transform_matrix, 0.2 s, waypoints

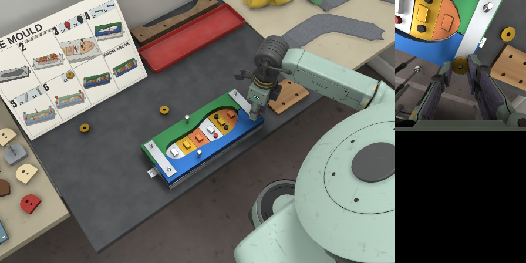R 524 -212 89, 0 0 -100, 40 -92 0, 27. Base. Camera 143 312 1038, 39 -31 -87, -60 -80 2
matrix: 0.918 0.396 -0.001 0.524 0.396 -0.918 0.000 -0.212 -0.001 0.000 -1.000 0.089; gripper: 0.027
base: 0.000 0.000 0.000

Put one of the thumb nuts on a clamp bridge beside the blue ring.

matrix: 0.995 -0.098 0.000 0.525 -0.098 -0.995 0.000 -0.210 0.000 0.000 -1.000 0.089; gripper: 0.014
